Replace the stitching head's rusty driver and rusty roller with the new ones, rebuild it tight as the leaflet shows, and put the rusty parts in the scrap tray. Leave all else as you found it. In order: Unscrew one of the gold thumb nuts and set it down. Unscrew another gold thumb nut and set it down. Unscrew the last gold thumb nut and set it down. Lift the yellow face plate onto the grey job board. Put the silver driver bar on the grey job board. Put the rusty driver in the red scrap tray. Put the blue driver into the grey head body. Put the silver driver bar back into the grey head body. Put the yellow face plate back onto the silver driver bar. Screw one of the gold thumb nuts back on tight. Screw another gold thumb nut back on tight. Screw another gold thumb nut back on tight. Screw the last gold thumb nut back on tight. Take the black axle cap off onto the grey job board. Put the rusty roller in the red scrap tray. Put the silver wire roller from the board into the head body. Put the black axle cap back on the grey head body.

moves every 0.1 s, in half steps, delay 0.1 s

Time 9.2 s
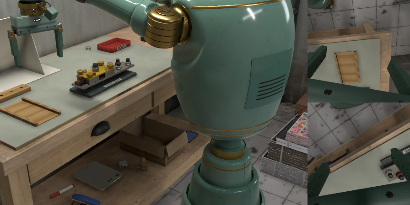C526 R510611626500600500418500442110e566556672 L420593513500600501418501442110e443555579

hold
B500500503
B502499510
B504498520
R500500500 L500500500 B505497530
B507497539
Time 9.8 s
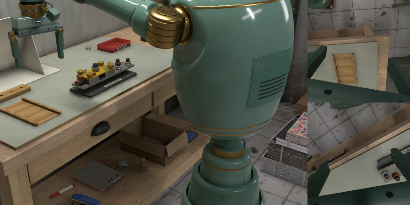C526 R506612625500600500422500438110e559556673 L423593507500600501422501438110e442555574

B509496548
B510495556
B511495563
B513495570
B514494574
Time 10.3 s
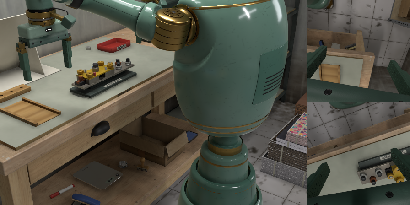C526 R491612616500600500437500422110e533556675 L436593483500600501437501422110e440555553

B515494578
B514494579
B514494580
B515494581
B515494577
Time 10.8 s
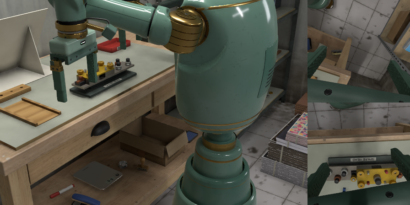C526 R475611600500600500463500407110e497556669 L461593457499600501463501407110e445555524

B514494575
B513494571
B511495564
B510495558
B509496551
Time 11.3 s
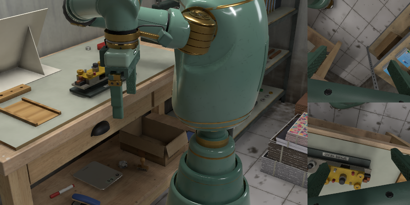C526 R465612583500600500487500401110e470556656 L489593441499600501488501401110e455555502

B508496542
B506497533
B504498524
B502499512
hold
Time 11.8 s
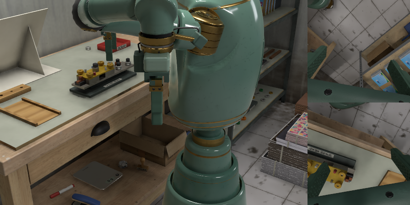C526 R463612575500600500499500400110e459556648 L501593436499600501499501400110e462555494

hold
hold
hold
R494504505500542500460
R488510512500586500460
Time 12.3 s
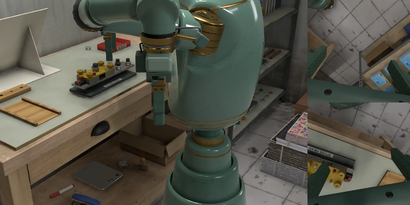C526 R462612575500600500487500401095e459557648 L502593436499600501499501400110e462555494

R485514516500602500460
R485512514500602500465
R486512513500602500500e495532513
R486512513500600500500e496532515
R487514515500602500500e497532512
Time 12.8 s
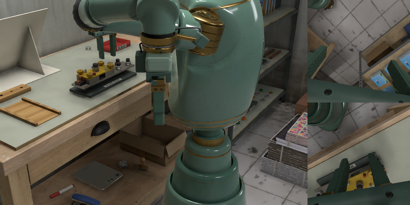C526 R458616579501600500411500454035e458564652 L501593436499600501499501400110e462555494

R486512513501602502500e497532508
R485512514501600502500
R485512514500600500500
R486512513500600500500
R487512515500602500500
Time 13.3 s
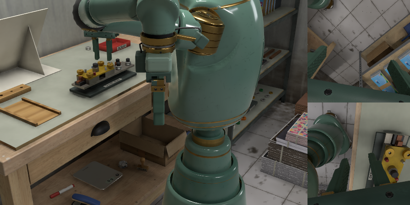C526 R454619583500600500411500546035e457573655 L501593437499600501499501400110e462555494

R485512514500602500500e501536506
R485514514500602500500e501540506
R486514513500600500500e503536505
R486512513503600501500e503532505
R486512513502600499500e503528507
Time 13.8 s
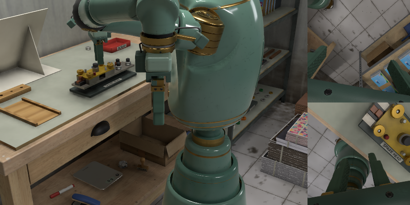C526 R450623587500600500486500599035e458582657 L501593437499600501499501400110e462555494

R486512513500602500500e504520509
R485512516501602502500e503510512
R485512516500602500500e503508512
R486512513500600500500e503504512
R486512513500602500500e504506509
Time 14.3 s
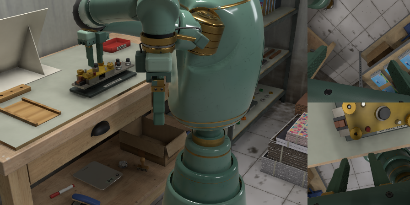C526 R445626590500600500573500568035e459586660 L501593437499600501499501400110e462555494

R486512513500600500500e504510509
R486512513500600500500e504508509
R485512514502602499500e502506510
R485512514500602500500e503510507
R486512513500602500500
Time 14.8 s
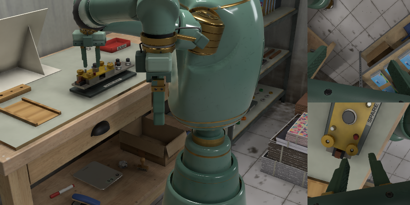C526 R441630594500600500598500480035e460588663 L501593436499600501499501400110e462555494

R486512513500596500500
R492508511500564500500
R497504504500530500500
R500500500500510500500
hold
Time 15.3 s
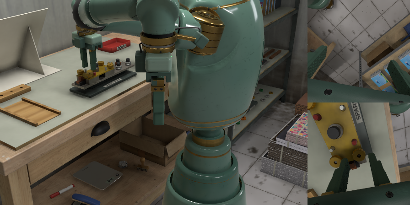C526 R439632596500600500576500435035e461593663 L501593437499600501499501400110e462555494

hold
R502520499
R502536499
R503528501
R501510502
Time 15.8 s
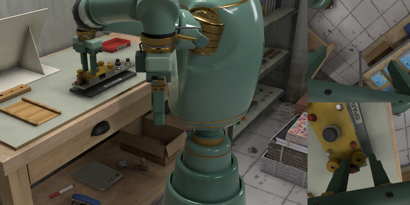C526 R439637596500600500576500435035e462596663 L501593437499600501499501400110e462555494

R500502500
hold
hold
R500500500500500500478
hold
R501498502
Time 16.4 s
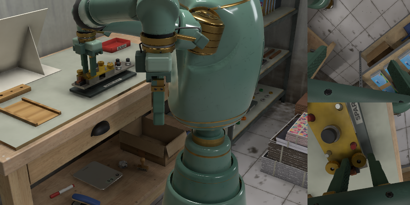C526 R439637596500600500576500435024e462596663 L501593436499600501499501400110e462555494

hold
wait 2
R501498502500454500500
R500498500500408500500
R500498500501388502500
R501498502501388502500
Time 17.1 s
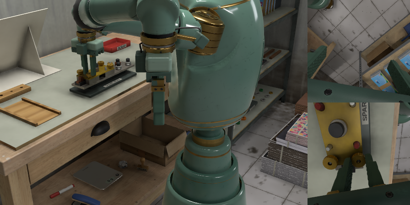C526 R439637596500600500596500473024e461592664 L501593437499600501499501400110e462555494

R501498502501388502500
R501498502501390502500
R500498500501390502500
R500498500501390502500
R500498500500390500500
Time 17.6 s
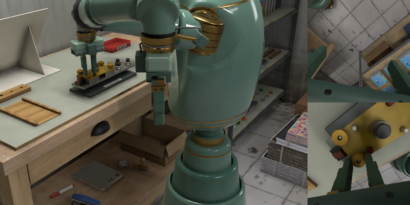C526 R439637596500600500571500570024e460583665 L501593437499600501499501400110e462555494

R500498500500390500500
R500498500498390501500
R500498500498390501500e499480498
R500498500498388501500
R500498500499390503500
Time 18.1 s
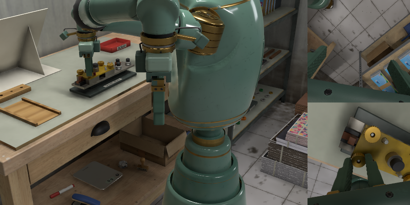C526 R439637596501600500476500597024e460576665 L501593436499600501499501400110e462555494

R500498500498388501500
R500498500500390500500
R500498500500390500500
R500498500500388500500
R500498500500390500500
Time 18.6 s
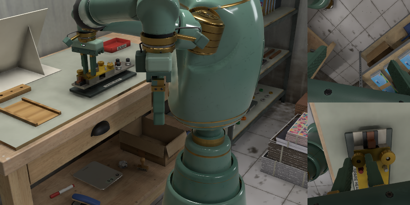C526 R439637596500600500404500528024e460569665 L501593437499600501499501400110e462555494

R502498499500390500500
R502498499500388500500
R502498499501388502500
R502498499501390502500
R502498499500390500500
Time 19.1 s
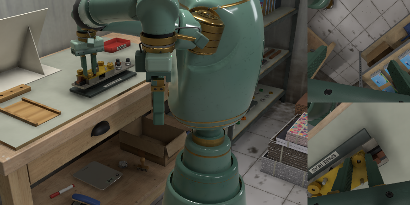C526 R439637596500600500428500431024e460564663 L501593437499600501499501400110e462555494

R502498499500390500500
R502498499500390500500
R502498499500390500500
R502498499500398500500
R502498499500434500500
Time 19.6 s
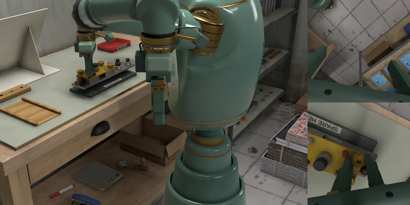C526 R439637596500600500521500402023e461560662 L501593437499600501499501400110e462555494

hold
hold
R502498499500500500500
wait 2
R502498499500500500515
R502498499500500500509
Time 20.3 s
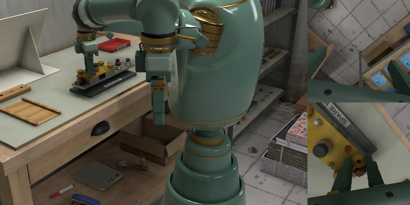C526 R439637596500600500540500408024e461560662 L501593437499600501499501400110e462555494

hold
R500500500
R500500500500508500500
R500500500500546500500
R500498500500588500500
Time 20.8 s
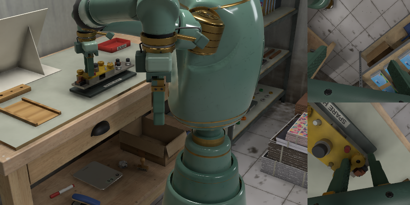C526 R439637596500600500534500406033e461560662 L501593437499600501499501400110e462555494

R501498502500608500500e498522510
R501500502500610500500
R501500502500610500500
R500498500500612500500
R502498499498610501500
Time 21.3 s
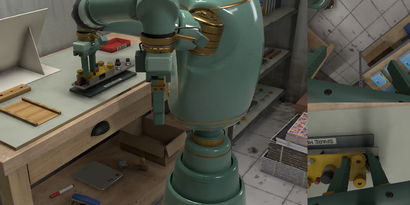C526 R439637596500600501439500421033e460565663 L501593437499600501499501400110e462555494

R502500499498610501500
R501500502500610500500
R501500502500610500500
R500500500500610500500
R502500499500612500500
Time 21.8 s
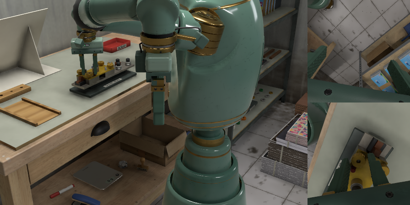C526 R439637596500600500401500512033e460570665 L501593436499600501499501400110e462555494

R503500501500610500500
R501498502500610500500
R500498500500610500500
R502500499500610500500
R500500500500610500500
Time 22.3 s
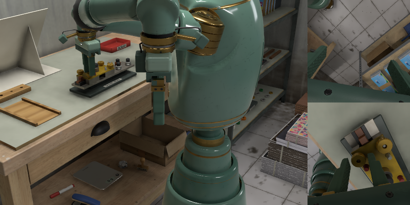C526 R439637596500600500461500592033e460575665 L501593437499600501499501400110e462555494

R500500500500610500500e501532502
R501500502500612500500
R503500501500610500500
R502500499500612500500
R502500499502610499500
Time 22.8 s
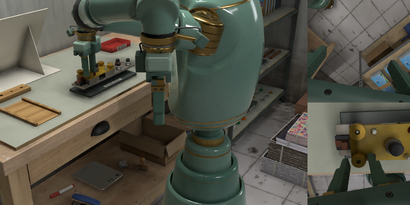C526 R439637596500600500560500580033e460583666 L501593437499600501499501400110e462555494

R500500500502610499500
R500500500500612500500
R501500502500610500500
R503500501500610500500
R502500499500610500500e506536493
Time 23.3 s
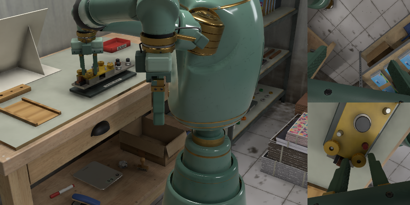C526 R439637596500600500599500489033e461591665 L501593437499600501499501400110e462555494

R500500500500602500500
R500500500500564500500
R500500500500522500500
hold
R503498501500500500480
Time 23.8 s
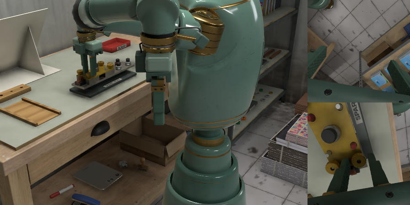C526 R439637596500600500576500435033e462596664 L501593437499600501499501400110e462555494

hold
hold
R500500500
R500500500500492500500
R500500500500454500500
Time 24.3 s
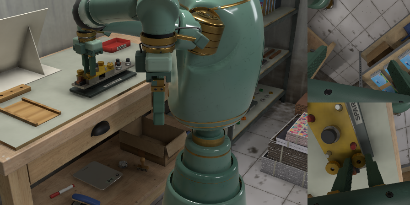C526 R439637596500600500576500435023e462595664 L501593437499600501499501400110e462555494

R500500500500412500500
R500500500500392500500
R500500500501390502500
R500500500501390502500
R500500500501390502500
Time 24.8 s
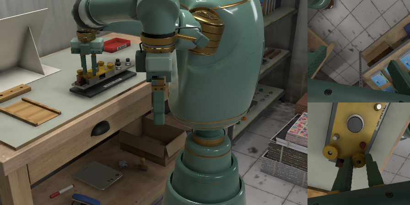C526 R439637596500600500599500515023e460587665 L501593437499600501499501400110e462555494

R502498499500390500500
R502498499500390500500
R502498499500388500500
R502498499501388502500
R502498499501388502500
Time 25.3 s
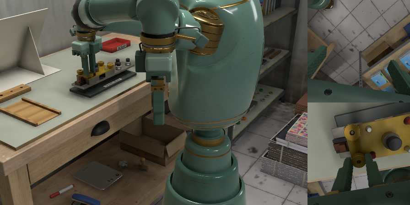C526 R439637596500600500537500593023e460579665 L501593437499600501499501400110e462555494

R502498499500390500500
R502498499500392500500
R502498499500390500500e500484500
R502498499500390500500
R502498499500390500500
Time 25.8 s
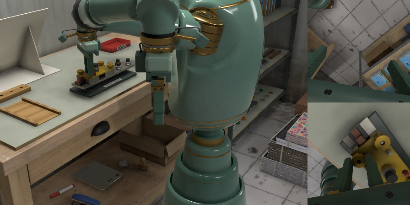C526 R439637596500600500439500579023e460573665 L501593437499600501499501400110e462555494

R502498499500388500500
R502498499500388500500
R500498500500390500500
R500498500500390500500
R500498500500388500500
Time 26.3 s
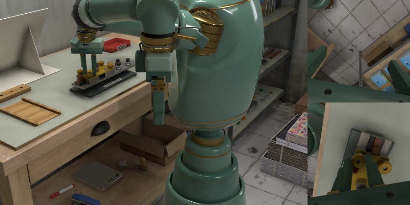C526 R439637596500600500401500487023e460567664 L501593437499600501499501400110e462555494

R500498500500390500500
R500498500500388500500
R500498500501390502500
R500498500501390502500
R500498500500390500500
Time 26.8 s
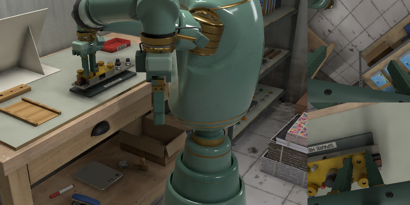C526 R439637596500600500461500408023e460562663 L501593437499600501499501400110e462555494

R500498500500388500500
R499500498500398500500
R499500498500436500500
R499500498500476500500
hold
